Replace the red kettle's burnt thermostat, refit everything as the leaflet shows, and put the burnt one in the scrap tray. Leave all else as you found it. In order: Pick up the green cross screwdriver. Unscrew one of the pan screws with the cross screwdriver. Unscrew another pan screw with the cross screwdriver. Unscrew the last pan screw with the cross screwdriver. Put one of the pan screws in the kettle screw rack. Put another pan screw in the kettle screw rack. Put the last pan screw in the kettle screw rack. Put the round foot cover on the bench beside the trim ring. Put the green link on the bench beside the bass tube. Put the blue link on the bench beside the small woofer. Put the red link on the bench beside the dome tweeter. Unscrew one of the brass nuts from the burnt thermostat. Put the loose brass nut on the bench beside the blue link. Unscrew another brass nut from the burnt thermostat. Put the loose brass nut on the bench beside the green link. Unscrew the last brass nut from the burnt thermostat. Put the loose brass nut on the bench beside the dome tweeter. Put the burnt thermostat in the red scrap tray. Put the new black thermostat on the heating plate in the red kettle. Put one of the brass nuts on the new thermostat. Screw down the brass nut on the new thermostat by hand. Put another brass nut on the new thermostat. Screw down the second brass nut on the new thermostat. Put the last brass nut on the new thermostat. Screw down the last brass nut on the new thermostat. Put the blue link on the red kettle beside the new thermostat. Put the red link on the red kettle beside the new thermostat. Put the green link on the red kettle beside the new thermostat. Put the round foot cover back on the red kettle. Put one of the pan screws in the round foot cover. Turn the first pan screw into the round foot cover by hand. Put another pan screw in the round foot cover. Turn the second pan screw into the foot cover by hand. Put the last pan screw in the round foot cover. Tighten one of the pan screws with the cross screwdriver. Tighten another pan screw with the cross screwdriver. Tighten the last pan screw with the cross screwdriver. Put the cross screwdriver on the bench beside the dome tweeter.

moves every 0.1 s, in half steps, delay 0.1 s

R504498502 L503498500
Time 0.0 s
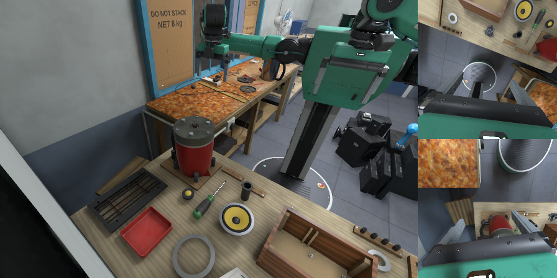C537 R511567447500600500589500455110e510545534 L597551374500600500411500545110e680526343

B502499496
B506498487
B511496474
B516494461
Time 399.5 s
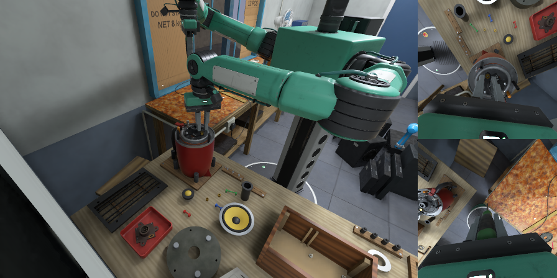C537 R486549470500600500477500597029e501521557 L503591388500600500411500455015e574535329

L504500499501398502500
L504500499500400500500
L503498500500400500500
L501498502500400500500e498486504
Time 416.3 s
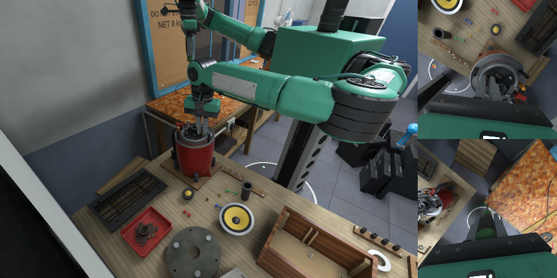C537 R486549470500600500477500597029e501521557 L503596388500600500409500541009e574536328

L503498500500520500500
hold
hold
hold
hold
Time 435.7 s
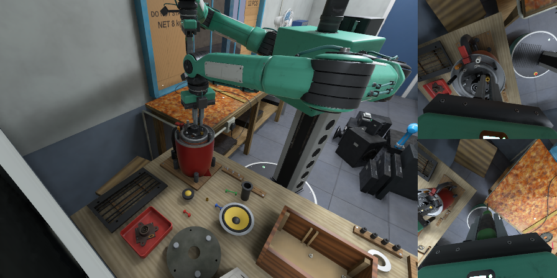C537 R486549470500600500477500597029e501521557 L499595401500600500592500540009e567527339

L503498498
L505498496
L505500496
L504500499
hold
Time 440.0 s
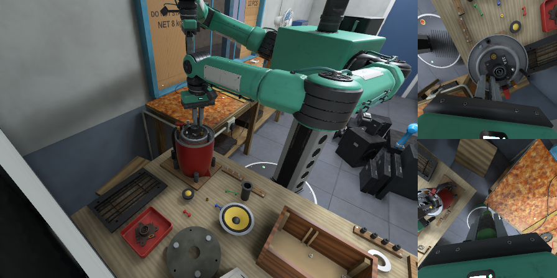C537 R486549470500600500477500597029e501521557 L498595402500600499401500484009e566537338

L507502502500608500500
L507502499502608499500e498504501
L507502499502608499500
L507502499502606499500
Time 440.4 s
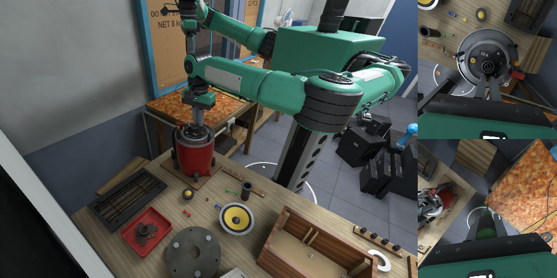C537 R486550470500600500477500597029e501521557 L499595402499600500421500562009e566538337

L506502498499608498500
L506502498499608498500
L506502498500606500500
L506502498502600499500
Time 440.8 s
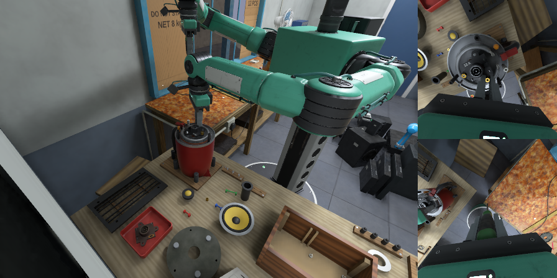C537 R486549470500600500477500597029e501521557 L499595401499600500491500600009e567539337

L504502499500562497500
hold
hold
L507502499500500500500
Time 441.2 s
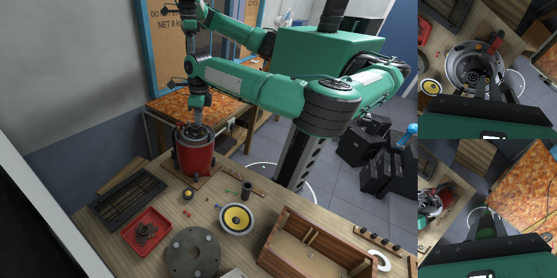C537 R486549470500600500477500597029e501521557 L499595401500600500519500598009e567540337

hold
L504502499
L503498500500500500500
hold
L504498499
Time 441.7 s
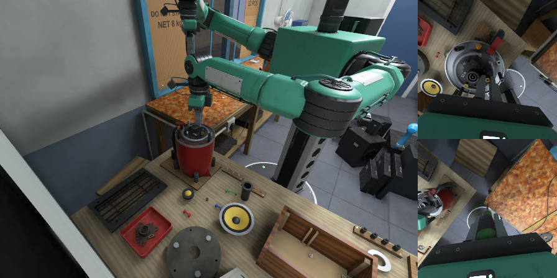C537 R486550470500600500477500597029e501521557 L499595401499600500519500598009e567540337

hold
hold
L503498500
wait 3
L504498499500500500514
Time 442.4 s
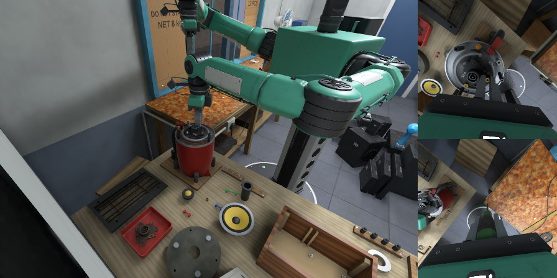C537 R486549470500600500477500597029e501521557 L499595401500600500519501598009e567540337

L504498499500500500503
L503496500
L500490500
L497484502500492500500
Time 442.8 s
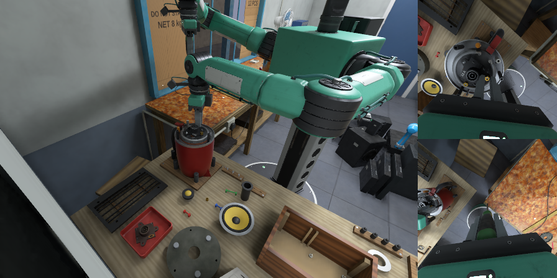C537 R486549470500600500477500597029e501521557 L499595401500600499519501598013e566540337

L500482503500454500500
L503482500500414500503
L504490499501398502500
L503496498501394502500
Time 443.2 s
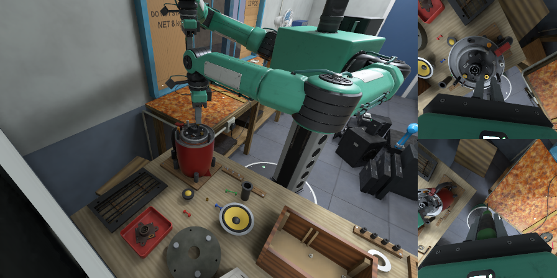C537 R486549470500600500477500597029e501521557 L499592402500600499467500594015e566538337

L503498498500394500500
L502498499500394500500
L503498500501394502500
L503498500501394502500e500488503
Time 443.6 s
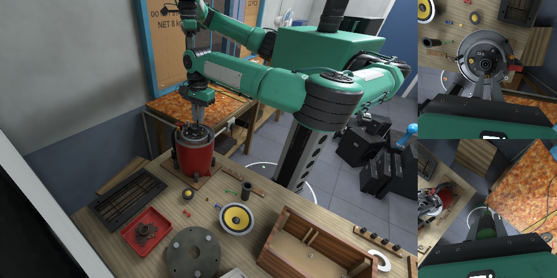C537 R486549470500600500477500597029e501521557 L499592402500600500409500541015e566537337

L504498499500394500500
L503498500500394500500
L502498499501394502500
L502500499501394502500
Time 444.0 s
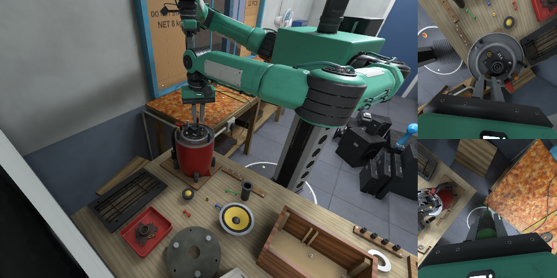C537 R486549470500600500477500597029e501522557 L498592402500600500407500462015e567534338

L502500499500394500500
L502498499500396500500
L504498499500394500500
L504498499500394500500
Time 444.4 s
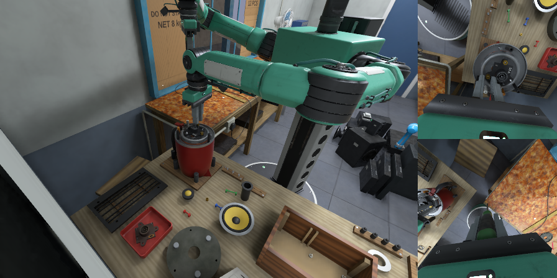C537 R486549470500600500477500597029e501522557 L498592402500600500463500407015e567533338

L503498500500394500500
L502498499500394500500
L503498498498394501500
L503500498498394501500e501486502
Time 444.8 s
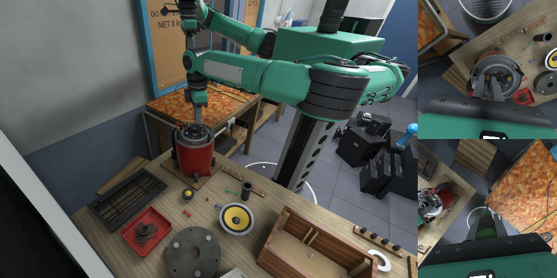C537 R486549470500600500477500597029e501522557 L498592401500600500542500409015e567531338

L504506499501396502500
L503514500501394502500
L503518500500394500500
L503512500500394500500
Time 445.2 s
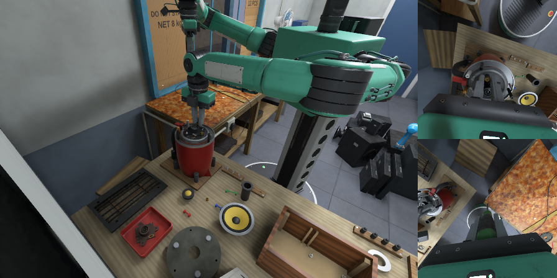C537 R486550470500600500477500597029e501521557 L498595401500600500594500467015e567529339

L504506499500394500500
L504500499500402500500e499486506
L504498499500440500500
L504498499500478500485
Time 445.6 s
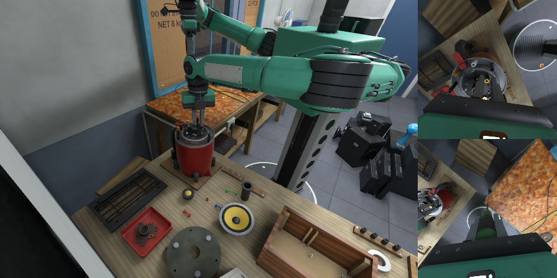C537 R486549470500600500477500597029e501522557 L499596401500600499595500532015e567527339

hold
hold
hold
L504498499500508500500
L503498500500544500500
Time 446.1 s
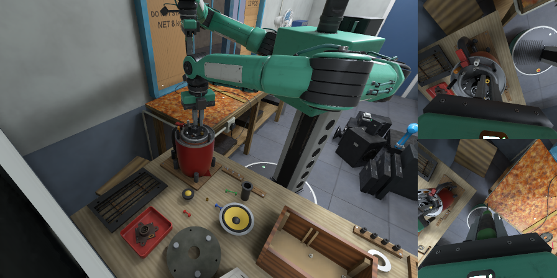C537 R486549470500600500477500597029e501522557 L499596401500600499595500533009e567527339

L503498500500584500500
L503498500500602500500
L504498499500606500500
L504498499500606500500
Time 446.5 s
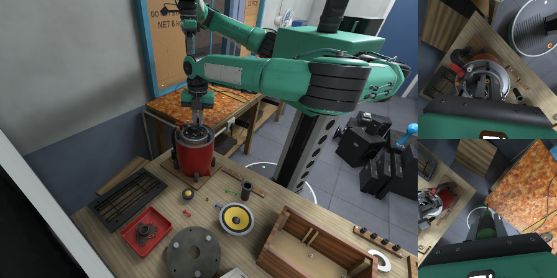C537 R486549470500600500477500597029e501522557 L498596401500600499596500471009e567530339

L504498499502606499500
L504498499502606499500
L504500499500606500500
L503500500500606500500
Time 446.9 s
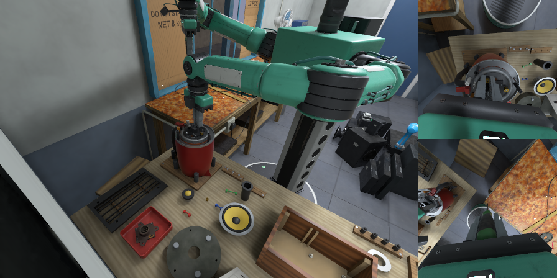C537 R486549470500600500477500597029e501522557 L499596401500600500545500411009e567533338

L503500500500606500500e498504501
L503500500500604500500
L503500500500606500500
L503500500502606499500
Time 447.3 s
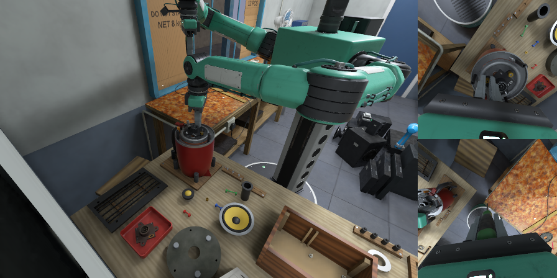C537 R486549470500600500477500597029e501522557 L499596401500600499467499405009e566534338

L504500502502606499500
L503500500500606500500
L503500500500606500500
L504500502500606500500
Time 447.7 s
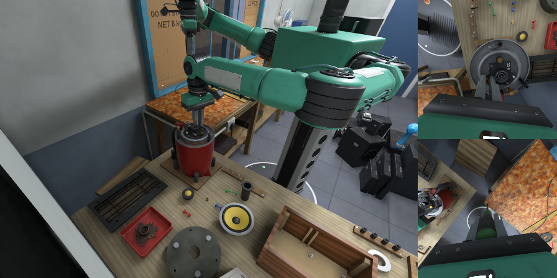C537 R486549470500600500477500597029e501522557 L498596401500600499409500458009e566536337

L504500502502606499500
L504500502502606499500
L504502502500606500500
L504500502500606500500
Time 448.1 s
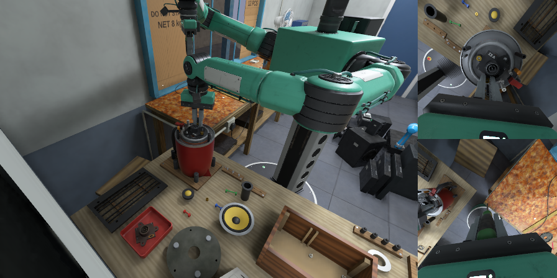C537 R486549470500600500477500597029e501522557 L498596401500600500407500537009e566538337

L504500502502606499500e498506501
L504500502502604499500
L504500502500604500500
L504498502500606500500
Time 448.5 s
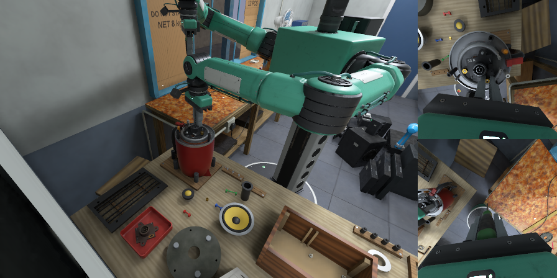C537 R486549470500600500477500597029e501521557 L498596402500600500462500593009e566539337

L504498502500598500500
L504498502500562500500
L506498501500522500500
hold
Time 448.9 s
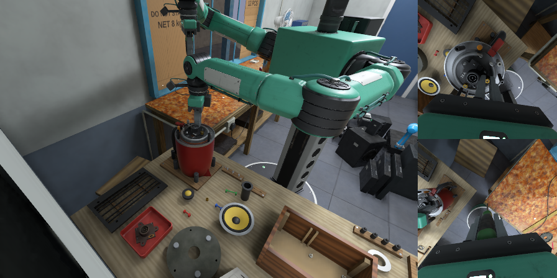C537 R486549470500600500477500597029e501521557 L498596402500600500518500598009e566540337

hold
L503498500500498500515
L503498500500498500503
L504496499
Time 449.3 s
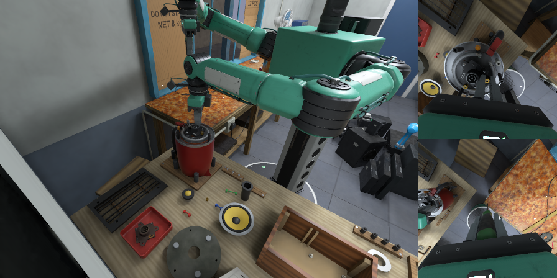C537 R486549470500600500477500597029e501521557 L499596402499600500519500598023e566540337

L503488498
L502478499500492500500
L502476499500456500500
L503482500500416500503
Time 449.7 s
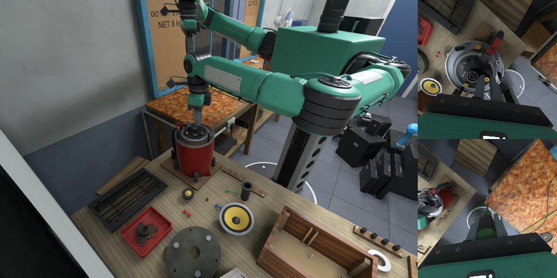C537 R486549470500600500477500597029e501521557 L498593402500600499512501599012e566538337

L502490499500398500500e500486503
L502496499501394502500
L503498498501394502500
L503500498500396500500
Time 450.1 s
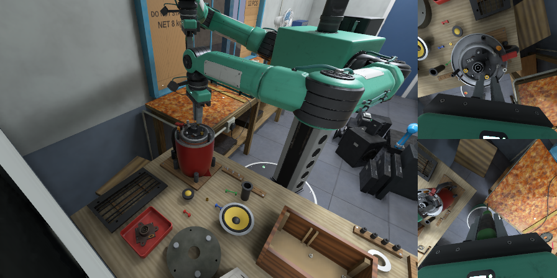C537 R486549470500600500477500597029e501521557 L498592402500600500440500580015e566536338

L504500499500394500500
L503498500501392502500
L503498500501394502500
L504498499500394500500e500488503
